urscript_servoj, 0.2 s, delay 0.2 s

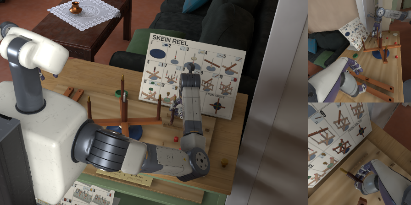R joints 46 34 -32 86 50 -95 99, 628 -224 808, 3 68 -73, 38 -68 -62, 8, tips 15 35 124, 23 59 126, 6 59 125, -10 43 56, -22 42 51. L joints 99 78 -97 115 114 -55 -2, 457 251 931, -22 -27 -94, -78 62 0, 35, tips 15 -22 124, 24 -72 125, 6 -72 126, -10 -40 66, -21 -39 60. Torso joints 592. Base. Camera -631 -614 1928, 72 28 -64, 40 -92 6
servoj([0.8048, 0.5889, -0.5556, 1.5046, 0.8754, -1.6617, 1.7356]) # right
rq_move(233) # right
set_thumb([0.015, 0.035, 0.124]) # right
set_index([0.023, 0.059, 0.126]) # right
set_middle([0.006, 0.059, 0.125]) # right
set_ring([-0.010, 0.043, 0.056]) # right
set_little([-0.022, 0.042, 0.051]) # right
servoj([1.7300, 1.3679, -1.6976, 2.0049, 1.9879, -0.9516, -0.0328]) # left
rq_move(162) # left
set_thumb([0.015, -0.022, 0.124]) # left
set_index([0.024, -0.072, 0.125]) # left
set_middle([0.006, -0.072, 0.126]) # left
set_ring([-0.010, -0.040, 0.066]) # left
set_little([-0.021, -0.039, 0.060]) # left
set_torso([0.592])
set_base([0.000, 0.000, 0.0000])

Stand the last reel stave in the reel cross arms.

servoj([0.5971, 0.7317, -0.3410, 1.6963, 1.0686, -1.4449, 1.5693]) # right
rq_move(255) # right
set_thumb([0.017, 0.053, 0.118]) # right
set_index([0.022, 0.050, 0.123]) # right
set_middle([0.005, 0.050, 0.121]) # right
set_ring([-0.010, 0.042, 0.056]) # right
set_middle([0.006, -0.072, 0.125]) # left
set_ring([-0.010, -0.040, 0.065]) # left
set_base([0.000, 0.000, 0.0001])
